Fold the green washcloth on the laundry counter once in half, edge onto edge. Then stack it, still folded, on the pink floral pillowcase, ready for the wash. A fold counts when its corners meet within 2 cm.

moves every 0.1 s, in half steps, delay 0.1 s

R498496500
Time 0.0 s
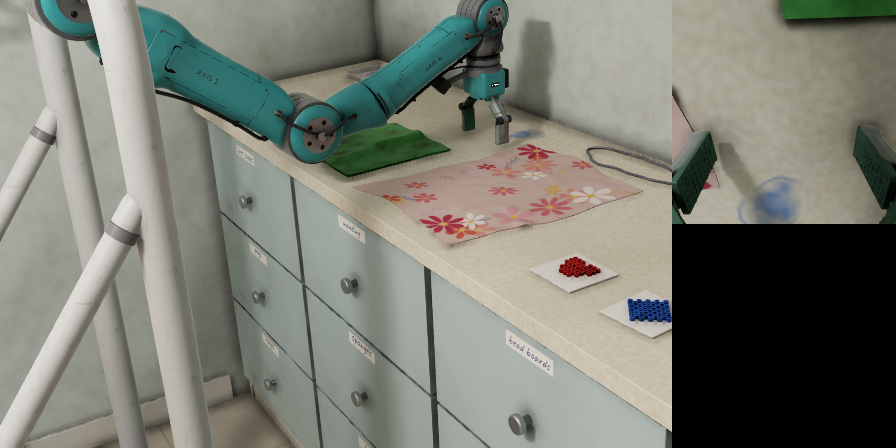C524 R558652676500600500455500589096

R496488499503500495500
R494472501507500485500
R485462503511500478500
R472456506514502472488
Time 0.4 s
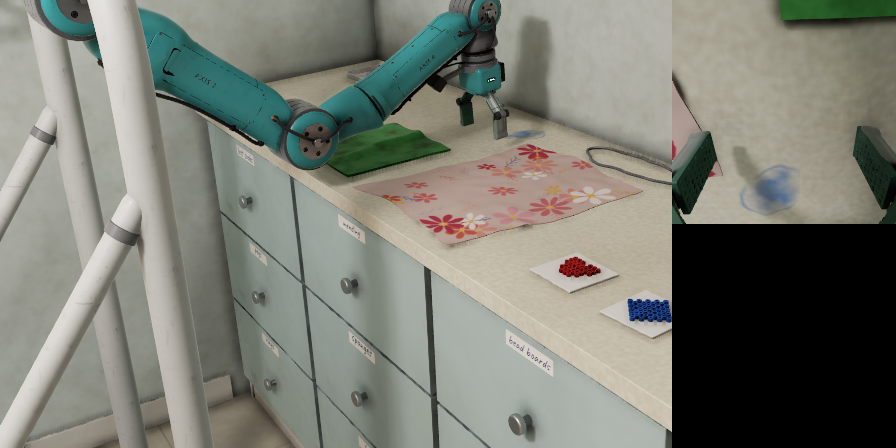C524 R557647677510599505455500589096

R451460508515502468500
R430464512515500468481
R413470514514502472500
R405478515511502476481
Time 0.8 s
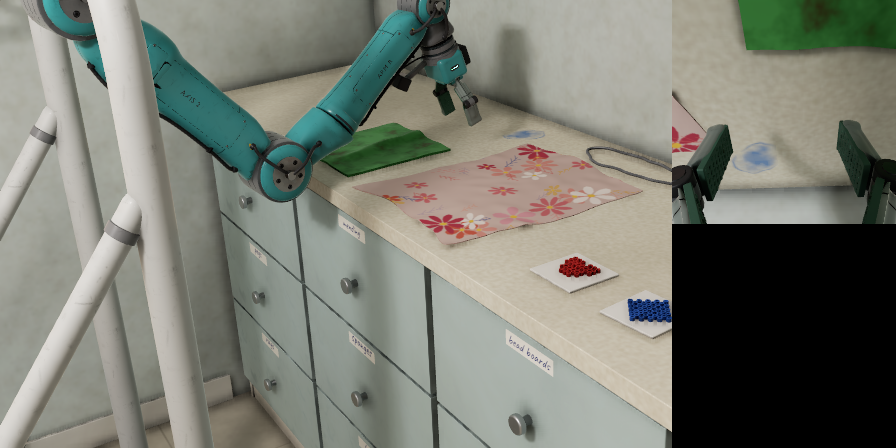C524 R543639680533593516457500590070

R401484516508500479500
R399486515508500483486
R399490515506502489500
R398494517503502495493
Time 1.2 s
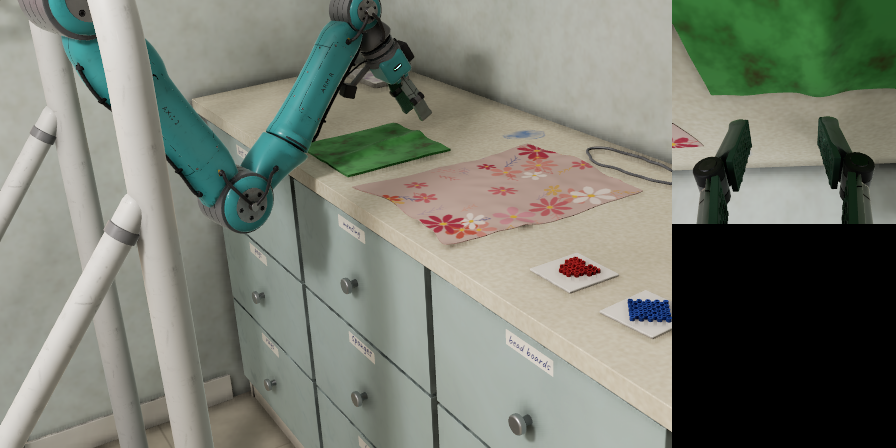C524 R521636683545587521457500590048

R398498517501500496500
R398504517500500498495
R398512517
R400518518500502502497
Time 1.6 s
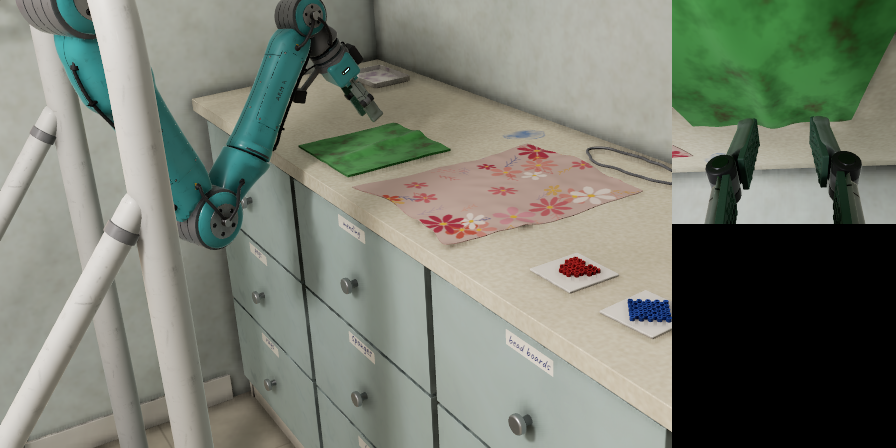C524 R498637687547585522458500591038

R402524518
R406528517
R421528514
R442522512
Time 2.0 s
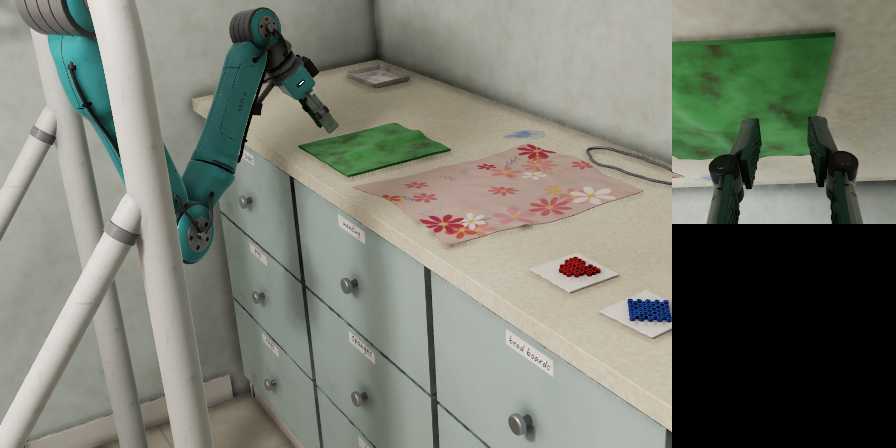C524 R479643690547586521458500591035

R464514507
hold
hold
hold
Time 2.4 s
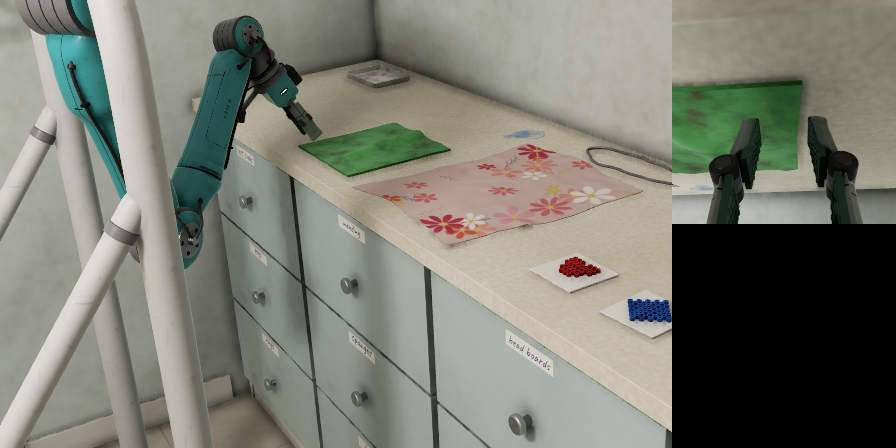C524 R474645692547586521458500591035

hold
hold
R497496497
hold
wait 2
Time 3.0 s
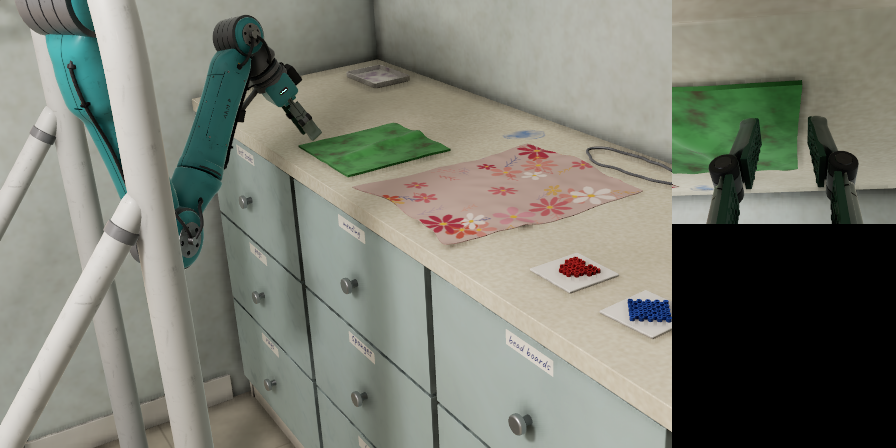C524 R474644691546586521458500591035

R498500500
R494504499500500502500
R493508496
R495508497500498502500
R495506497
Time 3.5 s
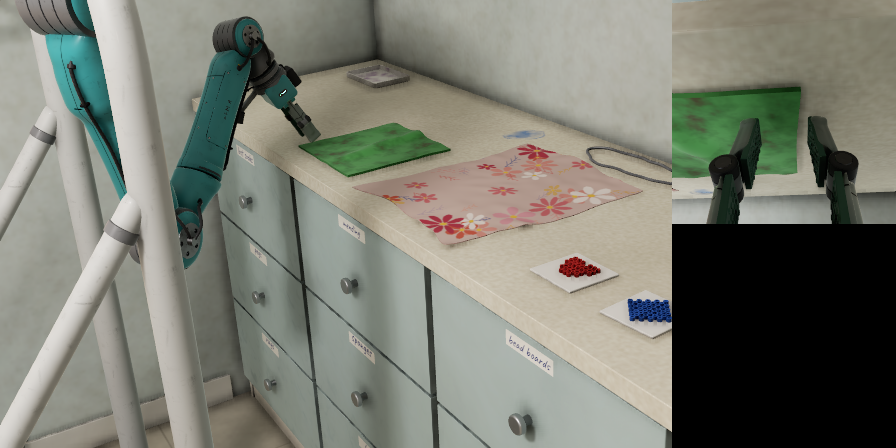C524 R473646691545587521458500591035

R493506496500498502500
R493508496
R496508499
R498508500
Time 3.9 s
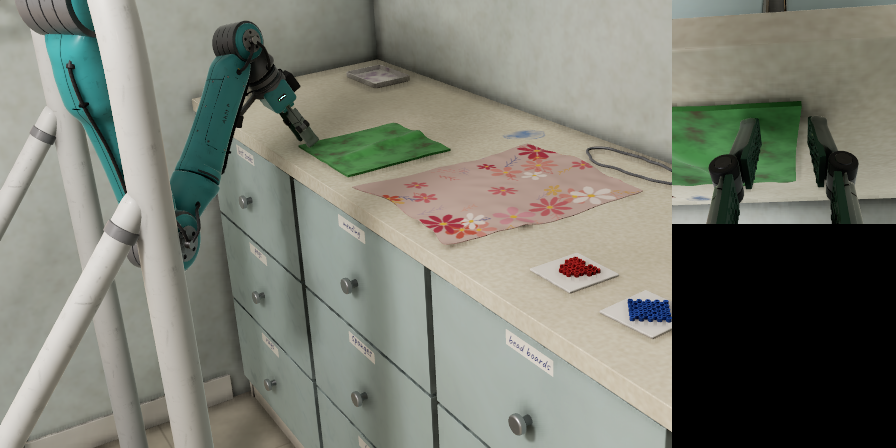C524 R472648691544587521457500590035

R500508498
R498510498
R498498500
R498496500500500500497
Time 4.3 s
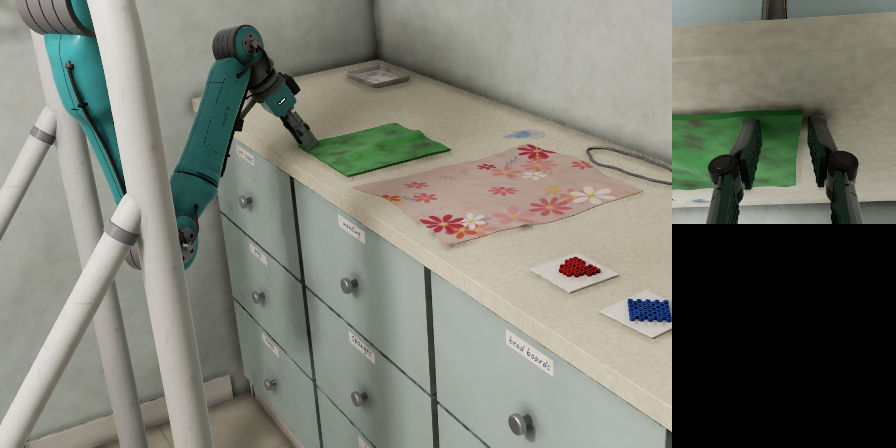C524 R472649691545587521457500590035

hold
hold
hold
hold
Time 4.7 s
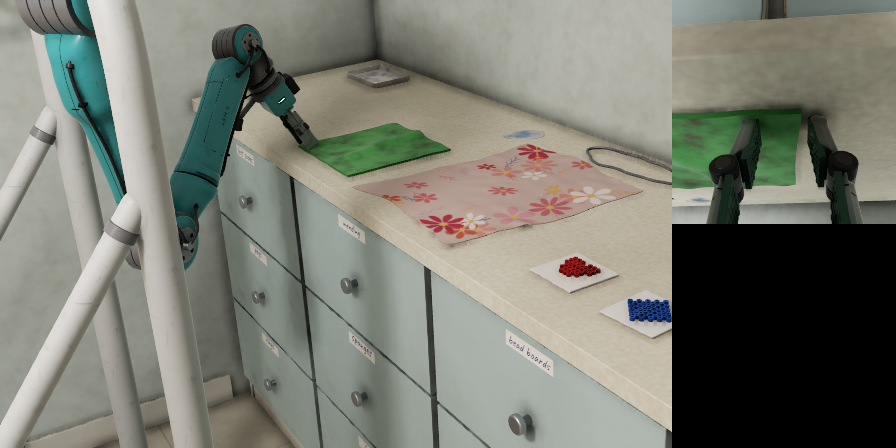C524 R472649691545587521457500590033

R500502498500500502490
R501506496500500502490
R501504494500500500490
R501504494500500500490
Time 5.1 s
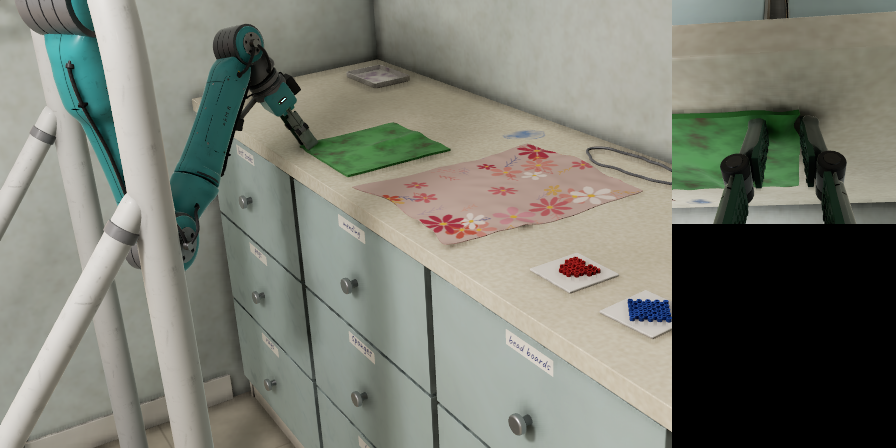C524 R472649690544587521457500590021

R502506492500500500491
R502506490500500500492
R502506490500500502494
R502508490500500502500
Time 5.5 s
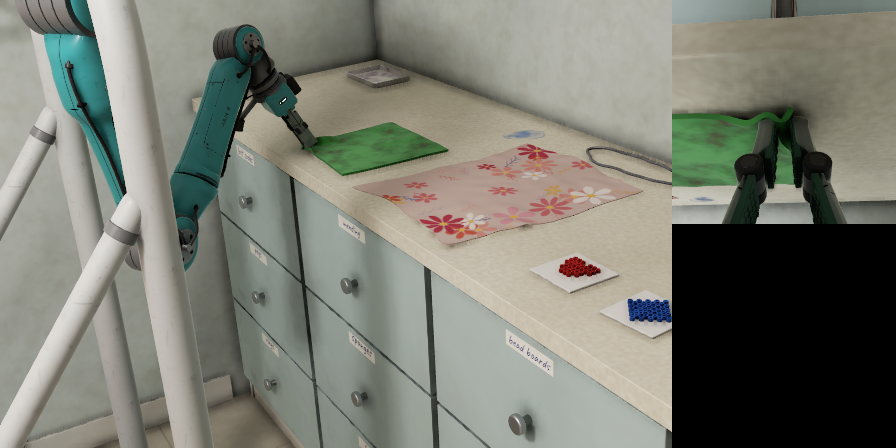C524 R473649689545587521457500590005

R502506492
R502506492
hold
R501506496500500500490
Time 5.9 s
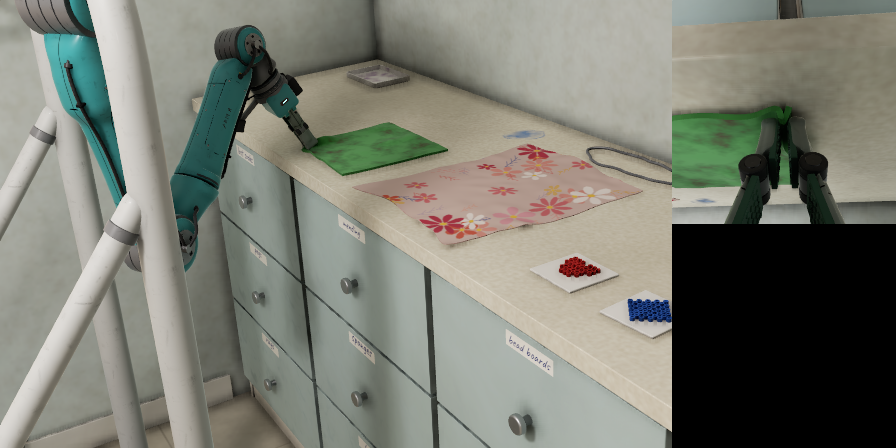C524 R473649688544587521457500590005

hold
hold
R504480493502500498500
R507454485507498495500
